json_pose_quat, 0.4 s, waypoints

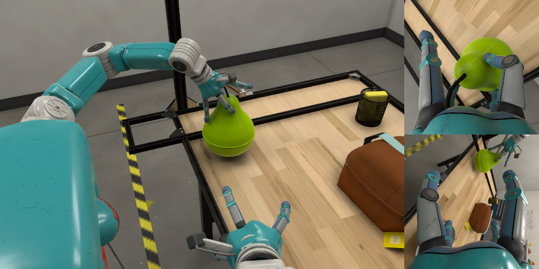R 386 -126 274, 25 81 -53, 91 -2 41, 126, tips 0 -73 123, 72 0 123, 0 72 123, -72 0 123. L 532 362 184, 56 -2 -83, -4 -100 0, 59, tips 0 36 122, 82 0 120, 0 -36 123, -82 0 120. Camera 224 -462 780, 20 75 -63, 95 -30 -5
{"right": {"position": [0.386, -0.126, 0.274], "rotation": [0.181, -0.556, -0.677, -0.448], "gripper": 0.126, "thumb": [0.000, -0.073, 0.123], "index": [0.072, 0.000, 0.123], "middle": [0.000, 0.072, 0.123], "ring": [-0.072, 0.000, 0.123]}, "left": {"position": [0.532, 0.362, 0.184], "rotation": [0.005, 0.956, -0.018, 0.292], "gripper": 0.059, "thumb": [0.000, 0.036, 0.122], "index": [0.082, 0.000, 0.120], "middle": [0.000, -0.036, 0.123], "ring": [-0.082, 0.000, 0.120]}}

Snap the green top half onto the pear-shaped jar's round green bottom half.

{"left": {"position": [0.532, 0.362, 0.180], "gripper": 0.045, "thumb": [0.000, 0.011, 0.114], "index": [0.086, 0.000, 0.117], "middle": [0.000, 0.001, 0.106], "ring": [-0.086, 0.000, 0.117]}}
